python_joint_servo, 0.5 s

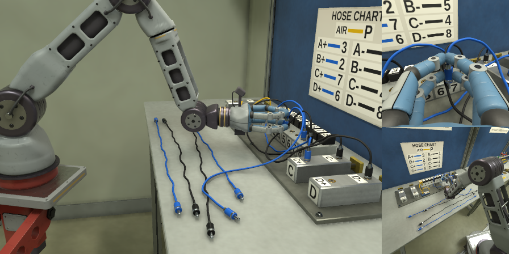R joints 69 41 118 -162 71 -93, 497 -699 117, 7 -100 1, -100 -7 -6, 0, tips 19 -5 147, 18 5 148, -18 18 146, -18 -7 147. Torso joints 330. Base. Camera -469 -620 402, 93 18 -32, 19 -98 0
arm.servo_j([1.205, 0.718, 2.061, -2.828, 1.231, -1.625])
arm.gripper.move(0.000)
arm.move_thumb(0.019, -0.005, 0.147)
arm.move_index(0.018, 0.005, 0.148)
arm.move_middle(-0.018, 0.018, 0.146)
arm.move_ring(-0.018, -0.007, 0.147)
torso.move(0.330)
base.move(0.000, 0.000, 0.000)

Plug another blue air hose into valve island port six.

arm.servo_j([1.190, 0.702, 2.127, -2.797, 1.283, -1.632])
arm.move_thumb(0.019, 0.009, 0.140)
arm.move_index(0.018, -0.016, 0.136)
arm.move_middle(-0.018, 0.000, 0.139)
arm.move_ring(-0.018, 0.013, 0.137)
